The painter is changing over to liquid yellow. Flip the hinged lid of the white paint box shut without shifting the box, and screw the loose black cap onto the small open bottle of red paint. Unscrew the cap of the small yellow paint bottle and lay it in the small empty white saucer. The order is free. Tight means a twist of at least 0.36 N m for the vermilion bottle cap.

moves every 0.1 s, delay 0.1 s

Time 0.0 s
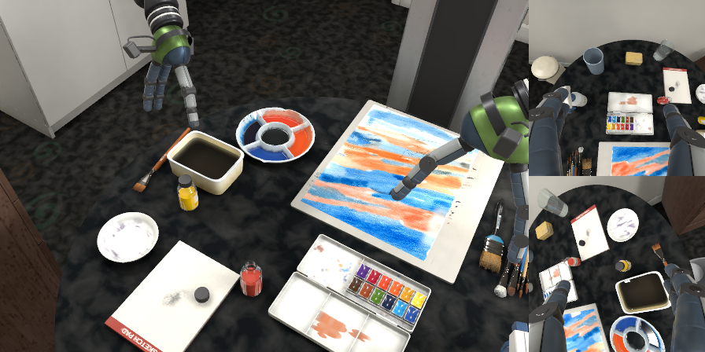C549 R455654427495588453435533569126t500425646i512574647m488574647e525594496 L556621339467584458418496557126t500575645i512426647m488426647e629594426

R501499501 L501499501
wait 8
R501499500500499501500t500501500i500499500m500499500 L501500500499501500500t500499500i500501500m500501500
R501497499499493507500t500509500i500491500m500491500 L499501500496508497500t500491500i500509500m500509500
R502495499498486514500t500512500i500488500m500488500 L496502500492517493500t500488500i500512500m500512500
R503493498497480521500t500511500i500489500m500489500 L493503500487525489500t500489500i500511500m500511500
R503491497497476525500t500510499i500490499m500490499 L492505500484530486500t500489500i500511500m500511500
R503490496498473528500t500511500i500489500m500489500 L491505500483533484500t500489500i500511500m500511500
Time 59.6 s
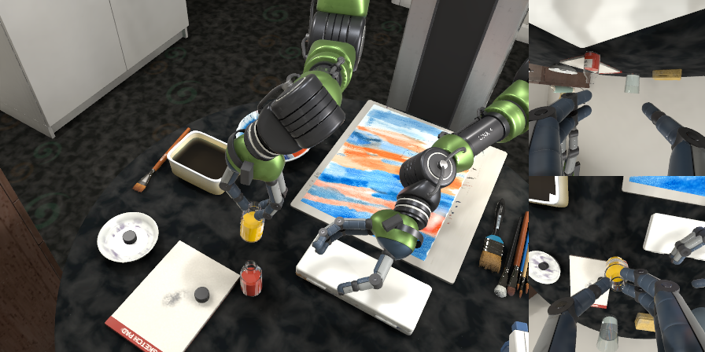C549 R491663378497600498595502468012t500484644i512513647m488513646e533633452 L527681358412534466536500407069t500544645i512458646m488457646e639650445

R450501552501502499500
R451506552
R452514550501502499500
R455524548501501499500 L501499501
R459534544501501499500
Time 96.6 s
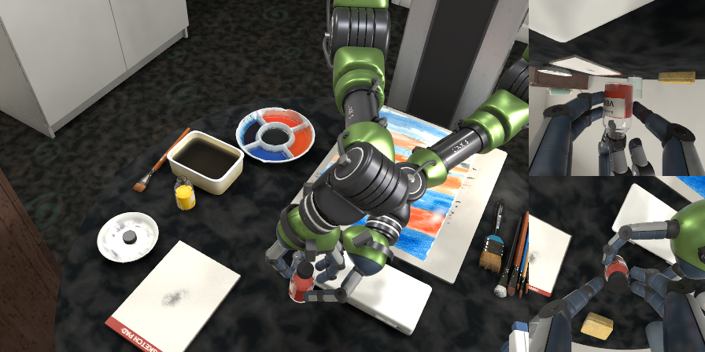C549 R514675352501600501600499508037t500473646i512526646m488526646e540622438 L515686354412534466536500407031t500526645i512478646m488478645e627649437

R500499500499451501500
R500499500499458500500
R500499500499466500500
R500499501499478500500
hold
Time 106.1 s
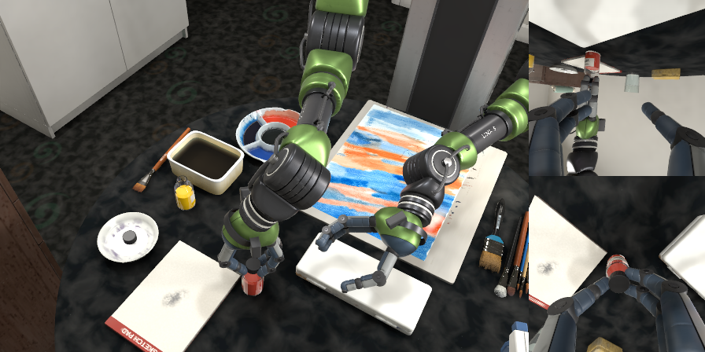C549 R492690363500600500598500522017t500483645i512520646m488515646e532632451 L529679359412534466536500407069t500544646i512457646m488458646e640650446

R505452513488499504500t500497500i500503500m500503500 L522480510
R508452522478500508500t500492500i500508500m500510500 L522479509
R510458529472500510500t500483500i500514500m500516500 L520481509
R511463531471500511500t500486500i500510500 L517483509
R509470527474500509500i500505500m500509500 L514486507
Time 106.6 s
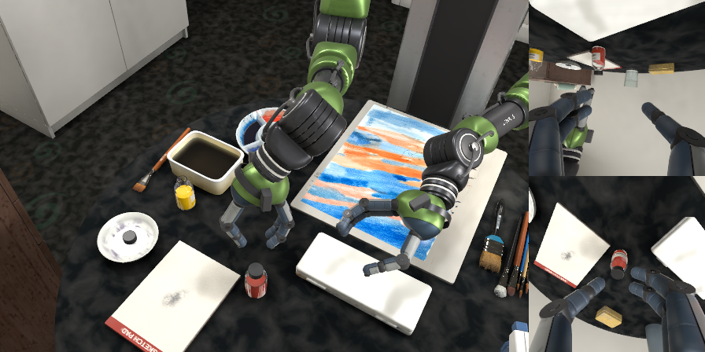C549 R494673369491597478597513520040t500471645i512530646m488527646e536640464 L537672362412534466536500407069t500544646i512457646m488458646e647650451

R508477521479500507500 L511490505
R505486513487500505500 L507493503
R503493507t500500501m500501501
hold
R500499502499500500500
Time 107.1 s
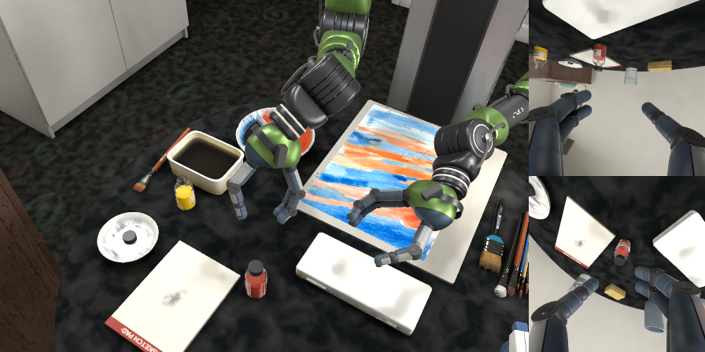C549 R497665375483589457595526516050t500466645i512533646m488533646e541647482 L541669364412534466536500407069t500544646i512457646m488458646e650649454

hold
hold
hold
hold
hold
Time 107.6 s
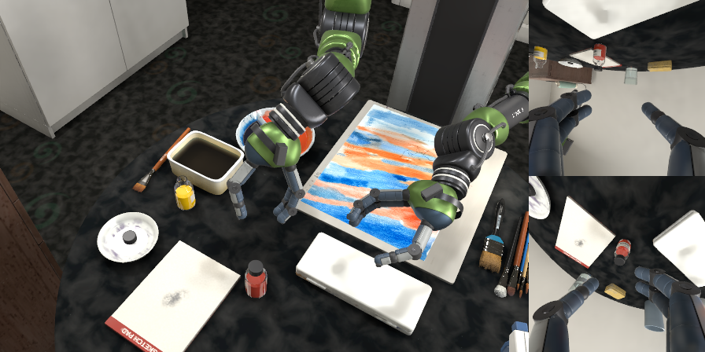C549 R497665375484588456595526516050t500466646i512533646m488533647e541647483 L541669364412534466536500407069t500544646i512457646m488458646e650649454

hold
hold
hold
hold
hold
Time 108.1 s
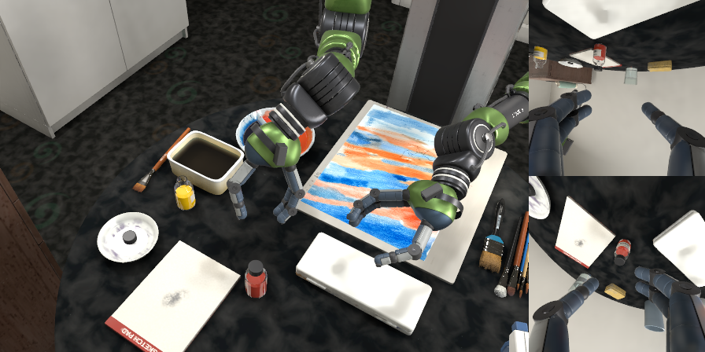C549 R497665375484588456595526516050t500466646i512533646m488533647e541647483 L541669364412534466536500407069t500544646i512457646m488458646e650649454

hold
hold
hold
hold
hold
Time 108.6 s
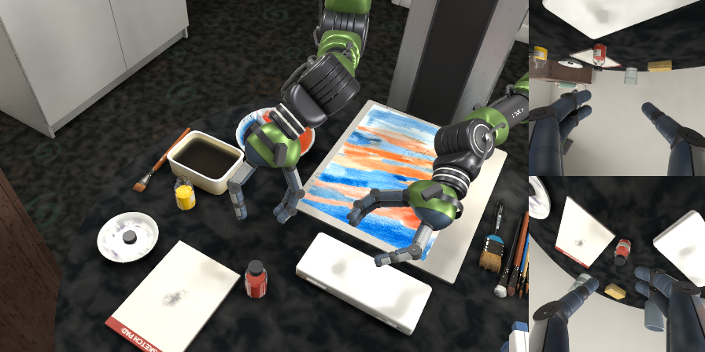C549 R497665375484588456595526516050t500466646i512533646m488533647e541647483 L541669364412534466536500407069t500544646i512457646m488458646e650649454

done
